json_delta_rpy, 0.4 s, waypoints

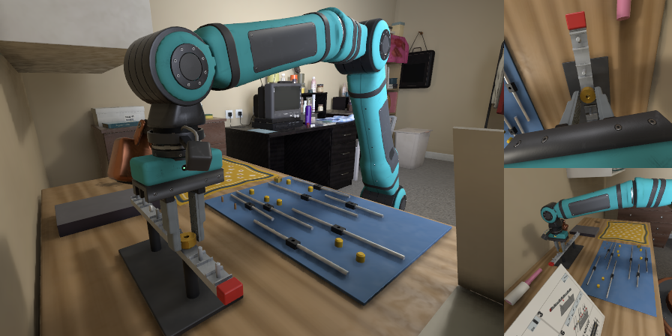R 905 -88 109, 1 0 -100, 99 -15 1, 26. Base. Camera 1112 200 303, -75 -60 -27, -62 79 -3

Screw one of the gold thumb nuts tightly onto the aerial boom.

{"arm": {"position": {"x": 0.6, "y": 0.5, "z": 0.5}, "rotation": {"roll": 0.5, "pitch": 0.5, "yaw": -43.1}, "grip": 0.21}, "base": {"forward": -0.1, "left": 0.0, "turn_left": 0.0}}
